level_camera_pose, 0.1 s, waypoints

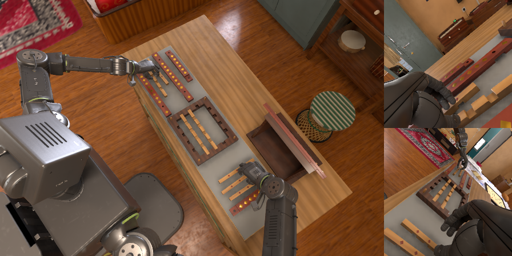R 190 890 154, 0 100 0, -53 -1 85, 22, tips 13 22 105, 19 56 106, 5 56 105, -8 34 56, -18 33 50. L -188 990 650, 22 97 6, -81 22 -54, 15, tips 13 -26 104, 20 -53 105, 5 -54 105, -9 -33 55, -18 -33 50. Base. Camera 1041, -1 93 36, 100 1 0
R547722288500600500447499585022t500500500i500500500m500500500r500500500l500500500 L453748413522597506419522446015t500500500i500500500m500500500r500500500l500500500 B500500500

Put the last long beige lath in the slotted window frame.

R547723288500600501447499585021m499500500 L453749413520598504418519446016t500502499i500499500r500500499l501500500
